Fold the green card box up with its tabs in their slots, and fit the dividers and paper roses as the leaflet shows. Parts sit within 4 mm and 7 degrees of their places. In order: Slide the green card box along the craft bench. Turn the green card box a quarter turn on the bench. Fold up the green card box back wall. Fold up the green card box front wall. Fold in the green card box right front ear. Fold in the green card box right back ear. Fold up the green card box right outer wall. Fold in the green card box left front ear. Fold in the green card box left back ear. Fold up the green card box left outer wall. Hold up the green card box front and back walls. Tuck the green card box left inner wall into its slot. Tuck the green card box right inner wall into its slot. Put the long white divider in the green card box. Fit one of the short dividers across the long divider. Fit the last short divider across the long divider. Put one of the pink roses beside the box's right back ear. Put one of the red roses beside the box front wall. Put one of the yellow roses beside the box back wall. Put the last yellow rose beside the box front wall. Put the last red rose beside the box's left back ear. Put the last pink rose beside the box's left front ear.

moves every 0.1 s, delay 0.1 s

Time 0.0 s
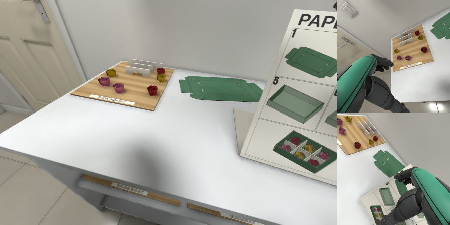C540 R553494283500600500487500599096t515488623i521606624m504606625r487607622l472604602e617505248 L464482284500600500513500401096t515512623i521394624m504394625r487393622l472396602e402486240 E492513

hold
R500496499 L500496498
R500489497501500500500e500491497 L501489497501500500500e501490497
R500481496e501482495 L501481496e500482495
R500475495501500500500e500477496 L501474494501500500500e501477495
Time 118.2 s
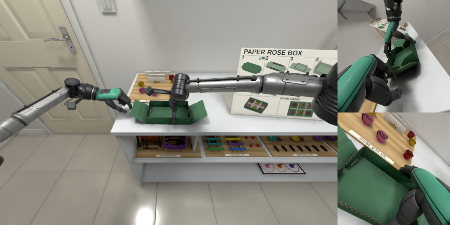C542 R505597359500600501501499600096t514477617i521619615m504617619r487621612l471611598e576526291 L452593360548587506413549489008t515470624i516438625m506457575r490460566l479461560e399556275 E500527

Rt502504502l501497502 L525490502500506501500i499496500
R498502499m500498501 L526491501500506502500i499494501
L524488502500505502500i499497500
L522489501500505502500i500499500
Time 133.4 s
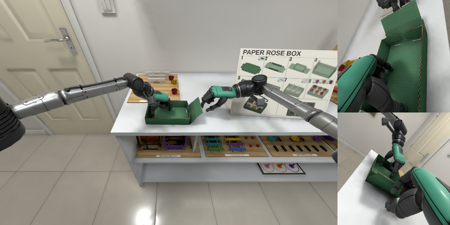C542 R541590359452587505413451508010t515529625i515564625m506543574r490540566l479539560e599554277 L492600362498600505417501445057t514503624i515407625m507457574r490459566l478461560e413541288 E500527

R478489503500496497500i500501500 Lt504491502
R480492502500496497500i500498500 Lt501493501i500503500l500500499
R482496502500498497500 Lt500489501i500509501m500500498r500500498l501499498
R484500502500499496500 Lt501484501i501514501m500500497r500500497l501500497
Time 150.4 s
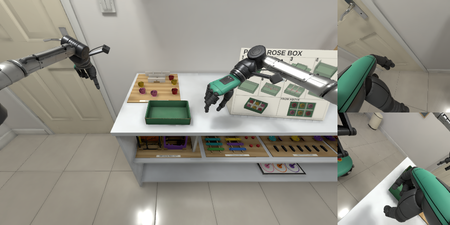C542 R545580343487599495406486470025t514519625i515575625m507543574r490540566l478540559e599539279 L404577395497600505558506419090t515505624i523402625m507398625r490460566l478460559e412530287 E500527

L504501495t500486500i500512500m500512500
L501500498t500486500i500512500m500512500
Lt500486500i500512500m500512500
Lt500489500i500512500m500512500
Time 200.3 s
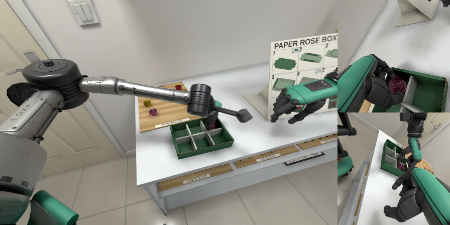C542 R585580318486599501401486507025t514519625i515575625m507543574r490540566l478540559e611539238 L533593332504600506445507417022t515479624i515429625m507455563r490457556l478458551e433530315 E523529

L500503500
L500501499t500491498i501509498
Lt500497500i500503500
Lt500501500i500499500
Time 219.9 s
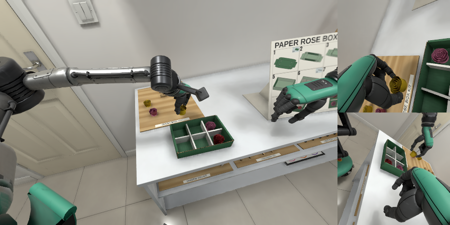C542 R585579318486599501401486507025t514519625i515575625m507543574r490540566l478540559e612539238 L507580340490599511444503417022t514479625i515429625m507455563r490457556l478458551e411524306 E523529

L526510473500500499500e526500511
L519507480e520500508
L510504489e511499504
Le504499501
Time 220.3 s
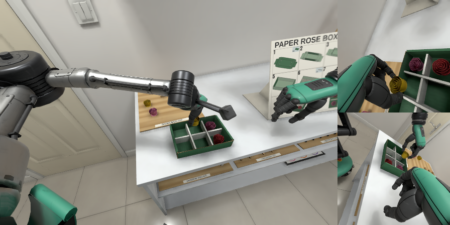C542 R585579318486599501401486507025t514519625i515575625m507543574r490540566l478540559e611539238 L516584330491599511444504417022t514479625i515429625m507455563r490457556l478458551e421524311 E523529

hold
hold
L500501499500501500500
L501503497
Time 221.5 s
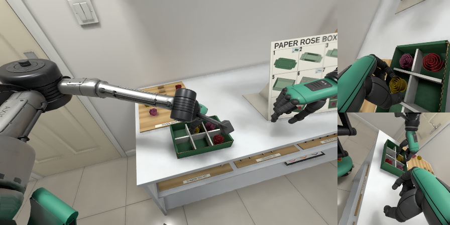C542 R585579318486599501401486507025t514519625i515575625m507543574r490540566l478540559e611539238 L517593329491599511443503418022t514479625i515429625m507455563r490457556l478458551e423528312 E523529

L500503499
L500502500t501490498i501509498
Lt500497500i500503500
Lt500501500i500499500
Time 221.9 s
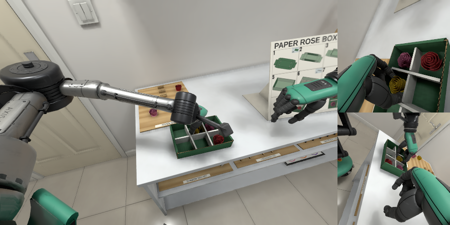C542 R585579318486599501401486507025t514519625i515575625m507543574r490540566l478540559e611539238 L517595329491599511443504418022t514479625i514429625m507455563r490457556l478458551e424529313 E523529

Lt500501500i500499500
Lt500502500i500498500
Lt500502500i500498500
Lt500503500
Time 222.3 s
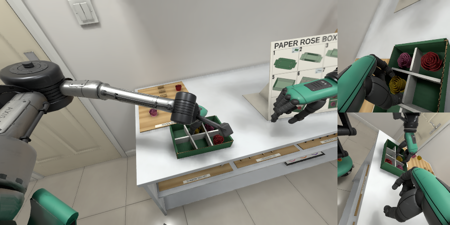C542 R585579318486599501401486507025t514519625i515575625m507543574r490540566l478540559e611539238 L517595329491599511443504418026t514481625i514427626m507455563r490457556l478458551e424529313 E523529

Lt500502500
hold
L500498499
L500497499
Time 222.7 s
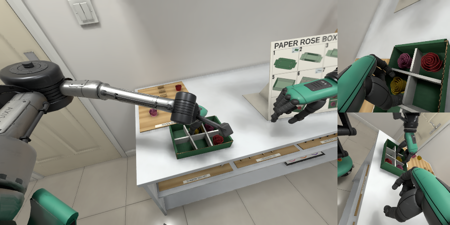C542 R585579318486599501401486507025t514519625i515575625m507543574r490540566l478540559e611539238 L517595329491599511443504418028t514483625i514425625m507455563r490457556l478458551e424529313 E523529

L500492500m500500501r500501501l500500501
L499487500t501499500m500501505r500501502l500500503
L500484500i501500500m500502507r500502506l501502505
L500482500m500501507r500500505l500501503e499490499
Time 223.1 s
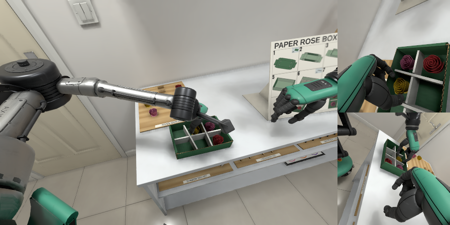C542 R585579318486599501401486507025t514519625i515575625m507543574r490540566l478540559e611539238 L517591329491599511443504418027t514483625i514425625m507456566r490458557l478458553e423528312 E523529

L500479500m499500506r500501503l501503504e500487498
L501478500r500500502l501502503
L501484500m500500503r500500502l501501503
Lr500500502
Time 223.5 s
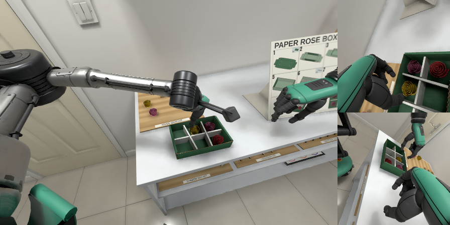C542 R585579318486599501401486507025t514519625i515575625m507543574r490540566l478540559e611539238 L517582329491599511443504418027t514482625i515425626m506457573r490459562l479462558e423524312 E523529

L500499500t501499500m500500501r500500502l500500501
Ll500500501
L499500497r500500502
L497501483498500498500r500501501
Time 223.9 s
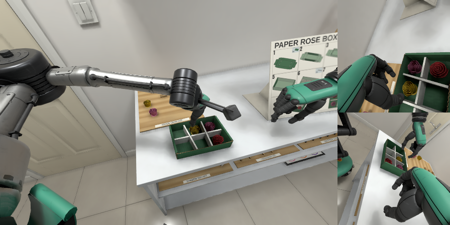C542 R585579318486599501401486507025t514519625i515575625m507543574r490540566l478540559e611539238 L517582329491599511443504418026t515482625i515425626m506457574r490459565l479461559e423523311 E523529

L494503468495500496500
L492504458494500495500
L491506454494500495500e490503497
L493511464495500496500
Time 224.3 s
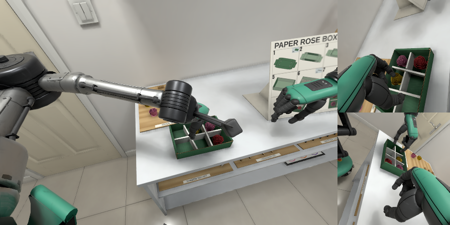C542 R585579318486599501401486507025t514519625i515575625m507543574r490540566l478540559e611539238 L515583314497600504443502418026t515482625i515425626m506457574r490460566l479461559e419525310 E523529

L496516478497499498500
L498521489
L499523495499500500500
L497514498
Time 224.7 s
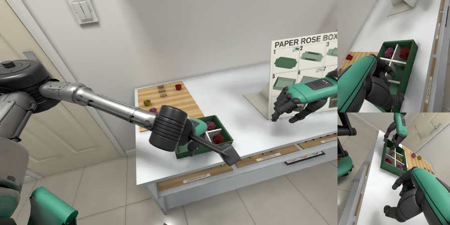C542 R585579318486599501401486507025t514519625i515575625m507543574r490540566l478540559e611539238 L513591305500600501444500417026t515482625i515425626m506457574r490460566l479461559e418528310 E523529

L494505498
L494500498
L495499499
hold
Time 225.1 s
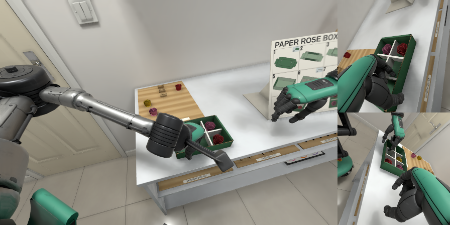C542 R585579318486599501401486507025t514519625i515575625m507543574r490540566l478540559e612539238 L511593304500600500444500417026t515482625i515425626m506457574r490460566l479461559e417530310 E523529

hold
L501498500
L502496500
L502490500
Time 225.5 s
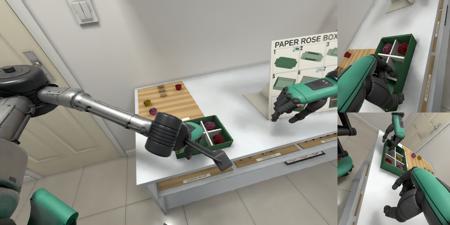C542 R585579318486599501401486507025t514519625i515575625m507543574r490540566l478540559e611539238 L511593304500600500444500417026t515482625i515425626m506457574r490460566l479461559e416530309 E523529

L501484501e498490499
L500480503e498487497
L500480504
L500487503
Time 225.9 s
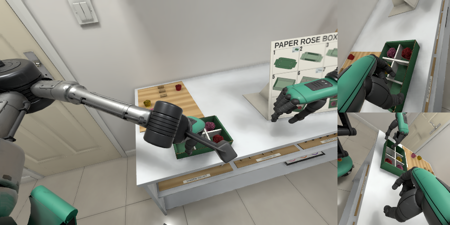C542 R585579318486599501401486507025t514519625i515575625m507543574r490540566l478540559e611539238 L511586305500600500444500417026t515482625i515425626m506457574r490460566l479461559e416527309 E523529

hold
hold
hold
L485496510500500499500t500502500i500498500
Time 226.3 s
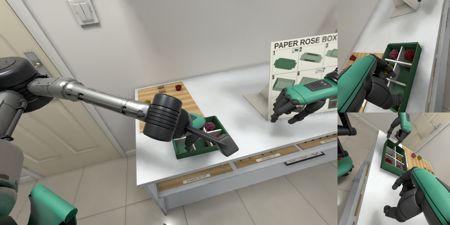C542 R585580318486599501401486507025t514519625i515575625m507543574r490540566l478540559e611539238 L511584306500600500444500417026t515482625i515425626m506457574r490460566l479461559e415526309 E523529

L470493520499500498500
L461492525498500497500t500505500i500495500
L459493527498500497500
L461494529498500498500
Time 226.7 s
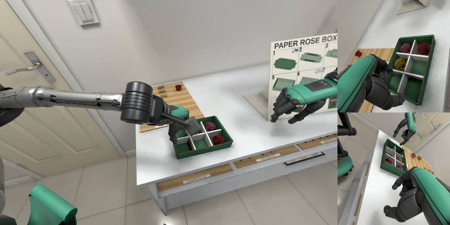C542 R585579318486599501401486507025t514519625i515575625m507543574r490540566l478540559e612539238 L499582315503600498444500417031t515485625i515422626m506457574r490460566l479461559e400528300 E523529

L463496531499500498500
L468497535499500498500t500503500i500497500
L472498540499500498500
L475500542499500499500
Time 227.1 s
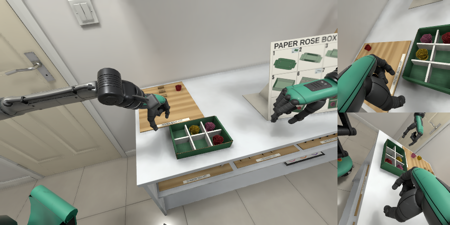C542 R585579318486599501401486507025t514519625i515575625m507543574r490540566l478540559e611539238 L485580327506600496444500417034t515487625i515420626m506457574r490460566l479461559e386533285 E523529

L477502544499500499500
L479502545499500498500
L480503546
L481504546500500499500
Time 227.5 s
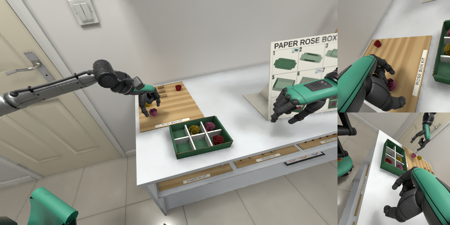C542 R585579318486599501401486507025t514519625i515575625m507543574r490540566l478540559e611539238 L474581349509599494443500418037t515489625i515418626m506457574r490460566l479461559e385533283 E523529

L482504546499500499500
L482503545499500499500e511495515
L482503542500499498500e512494515
L484501535
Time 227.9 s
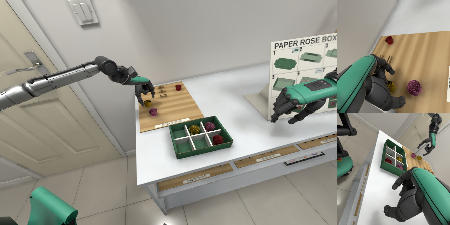C542 R585579318486599501401486507025t514519625i515575625m507543574r490540566l478540559e611539238 L466582369510599492443499418037t515489625i515418626m506457574r490460566l479461559e389532289 E523529

L487502526
L493501514500500500500
hold
hold
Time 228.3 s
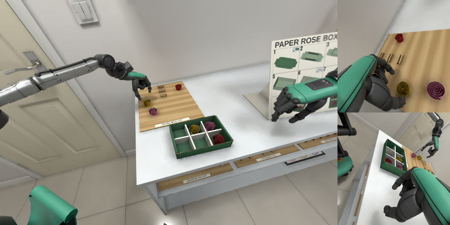C542 R585579318486599501401486507025t514519625i515575625m507543574r490540566l478540559e612539238 L461583378512599492444500417037t515489625i515418626m506457574r490460566l479461559e393531293 E523529

hold
L500509500
L500518500
L500521499
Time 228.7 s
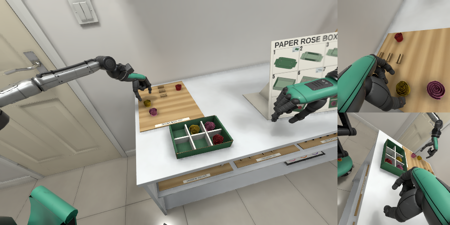C542 R585579318486599501401486507025t514519625i515575625m507543574r490540566l478540559e611539238 L461586378511599492444500417037t515489625i515418626m506457574r490460566l479461559e393531294 E523529

L500519499
L501516499
L501513500
L500508500
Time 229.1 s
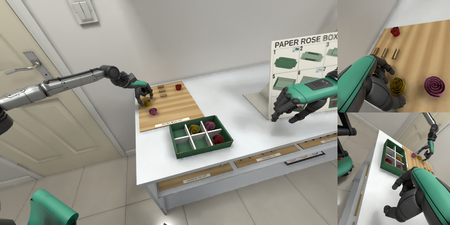C542 R585579318486599501401486507025t514519625i515575625m507543574r490540566l478540559e611539238 L462593378511599492444500417037t515489625i515418626m506457574r490460566l479461559e394533294 E523529

hold
hold
Lt500497500i500503500
Lt500495500i500505500
Lt500495500i500505500
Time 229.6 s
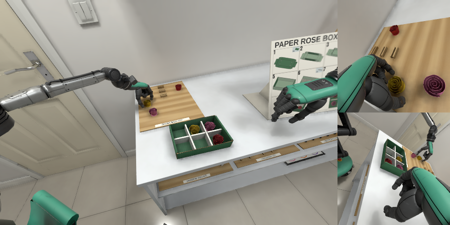C542 R585579318486599501401486507025t514519625i515575625m507543574r490540566l478540559e611539238 L462595378511599492444500417036t515489625i515418626m506457574r490460566l479461559e394534294 E523529

Lt500496500i500505500
Lt500496500i500505500
Lt500496500i500505500
Lt500496500i500505500
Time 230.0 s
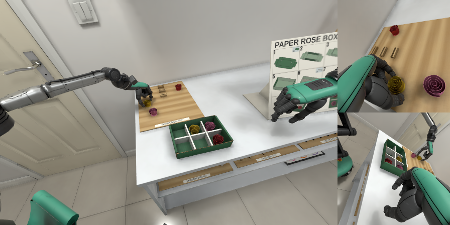C542 R585579318486599501401486507025t514519625i515575625m507543574r490540566l478540559e611539238 L462595378511599492444500417026t515482625i515426626m506457574r490460566l479461559e394534294 E523529

Lt500495500i500505500
Lt500495500i500506500
Lt500496499i500504499
Lt500492498i500508498m500500498r500500498l500499498
Lt500488497i501512497m500500497r500500497l501500497
Lm500500497l501500497
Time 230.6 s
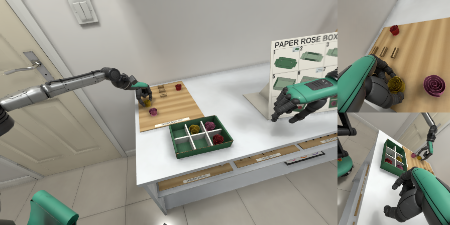C542 R585579318486599501401486507025t514519625i515575625m507543574r490540566l478540559e611539238 L462595378511599492444500417022t515479625i515429625m506457574r490460565l479461559e394534294 E523529

Lt501488498i502512498m500500497r500500497l501499497
L500499500m500500497r500500497l500500498
L500494499m500500497l500500498
L501488499i501512497m500500497r499500497l500500498
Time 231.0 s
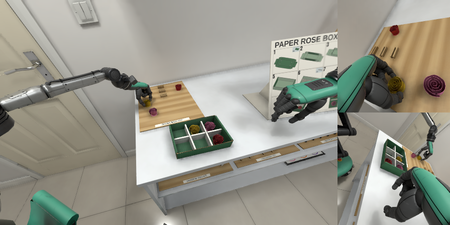C542 R585579318486599501401486507025t514519625i515575625m507543574r490540566l478540559e611539238 L462595378511599492444500417021t515478624i515429626m506457570r491460561l479460555e394534294 E523529

L500484499
L500483499m500500497r500499497l500499498
L500481500
L499481500m500500497
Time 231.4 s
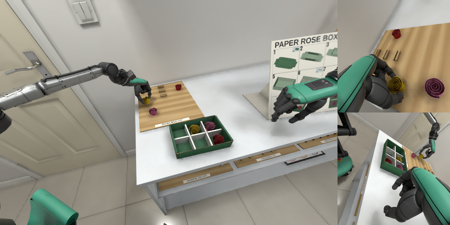C542 R585579318486599501401486507025t514519625i515575625m507543574r490540566l478540559e611539238 L462589378512599492444500417021t515479624i515430625m506456566r490460558l479460553e393533294 E523529

L499488500m500499498r499499499l500499499
L500495500
hold
Lr500498499
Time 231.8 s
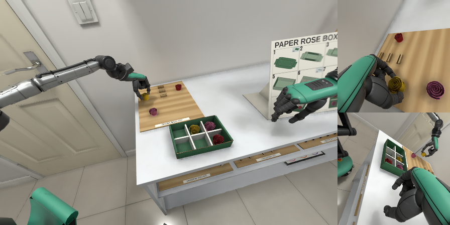C542 R585579318486599501401486507025t514519625i515575625m507543574r490540566l478540559e611539238 L461584378512599492444500417021t515479624i515430625m506456563r490459557l478459551e393532293 E523529

L501500497
L509498484
L517496469
L521494460
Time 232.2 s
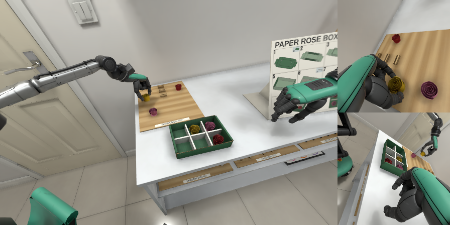C542 R585579318486599501401486507025t514519625i515575625m507543574r490540566l478540559e611539238 L464583373512599492444500417021t515479624i515430625m506456563r490457556l478459551e392532292 E523529

L522494457
L524494456499500500500
L525495456
L525495457
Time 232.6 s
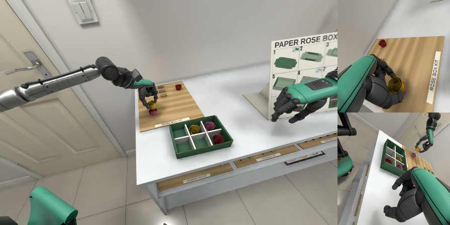C542 R585579318486599501401486507025t514519625i515575625m507543574r490540566l478540559e611539238 L474581354511599492444500417021t515479624i515430625m506456563r490457556l478459551e388533287 E523529

L524497458
L525498458499501501500e501495503
L526499459
L529500461499500500500
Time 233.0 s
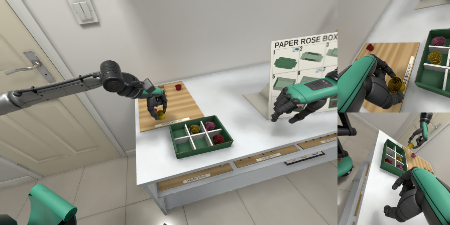C542 R585579318486599501401486507025t514519625i515575625m507543574r490540566l478540559e611539238 L484580338511599492444499417021t515479624i515430625m506456563r490457556l478459551e387532286 E523529

L534503464498500500500
L539504470
L543506476e537489533
L545507480499500500500
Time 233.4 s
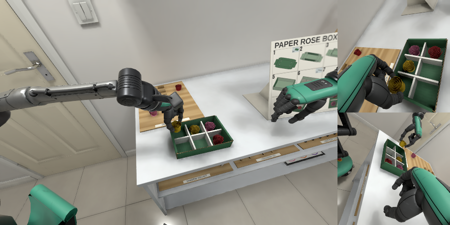C542 R585579318486599501401486507025t514519625i515575625m507543574r490540566l478540559e612539238 L498581323510599491444498417021t515479624i515430625m506456563r490457556l478459551e395530295 E523529

L544506483499500500500
L536506485
L525504488500500500500
L513501493
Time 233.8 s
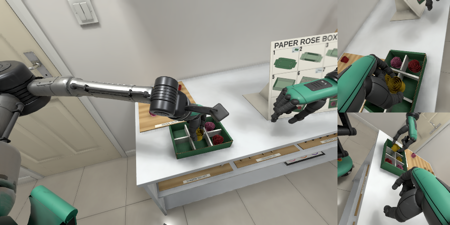C542 R585579318486599501401486507025t514519625i515575625m507543574r490540566l478540559e611539238 L518584314510599489444496417021t515479624i515430625m506456563r490457556l478459551e412527308 E523529

hold
hold
hold
hold
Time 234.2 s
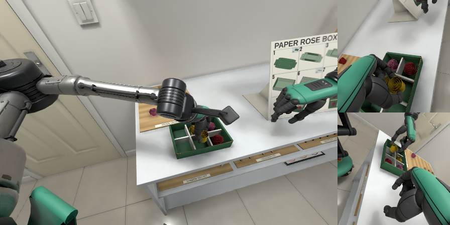C542 R585579318486599501401486507025t514519625i515575625m507543574r490540566l478540559e611539238 L520584313510599489444497417021t515479624i515430625m506456563r490457556l478459551e417527310 E523529

hold
L499501501
L498503502
L497506502e499499499
L498509501
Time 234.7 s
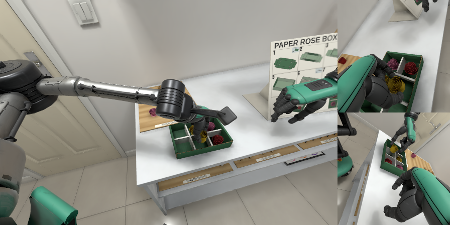C542 R585579318486599501401486507025t514519625i515575625m507543574r490540566l478540559e611539238 L520585314510599489444497417021t515479624i515430625m506456563r490457556l478459551e416527309 E523529

L500511500
L500514499
L500514499
L500512500
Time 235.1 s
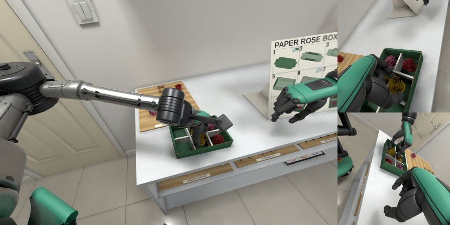C542 R585579318486599501401486507025t514519625i515575625m507543574r490540566l478540559e611539238 L519591314510599489444497417021t515479624i515430625m506456563r490457556l478459551e416528309 E523529

L500508500
L499505499
L500504499
Lt500491498i501509498
